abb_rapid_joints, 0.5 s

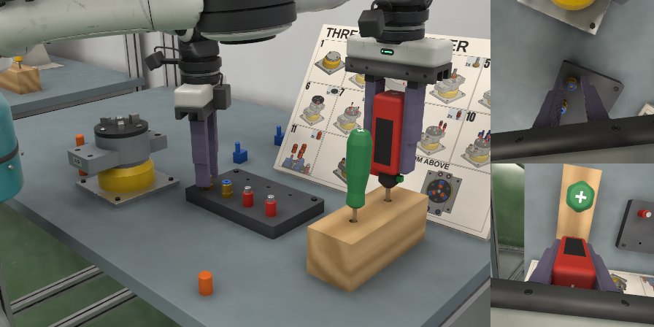R joints 96 42 -95 65 94 -91 9, 576 -335 133, 0 0 -100, -25 97 -1, 42. L joints 83 3 -91 83 83 -88 35, 428 -56 47, 0 0 -100, 71 70 0, 31. Torso joints 384. Base. Camera 53 -853 414, 46 81 -37, 86 -50 -3
T_ROB_R: MoveAbsJ [96.3,42.1,-94.7,65.4,94.1,-91.5,8.6], vmax, fine, tool0;
T_ROB_R: g_MoveTo 41.9;
T_ROB_L: MoveAbsJ [82.8,2.8,-90.8,83.2,82.7,-88.0,35.3], vmax, fine, tool0;
T_ROB_L: g_MoveTo 30.8;
Set_torso [383.6];
Set_base [0.0,0.0,0.0];

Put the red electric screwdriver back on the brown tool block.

T_ROB_R: MoveAbsJ [96.2,42.3,-94.7,65.8,94.1,-91.4,8.8], vmax, fine, tool0;
T_ROB_R: g_MoveTo 63.9;
T_ROB_L: MoveAbsJ [82.7,2.7,-90.9,83.3,82.6,-87.9,35.5], vmax, fine, tool0;
T_ROB_L: g_MoveTo 0.0;
Set_base [-0.1,0.0,0.0];
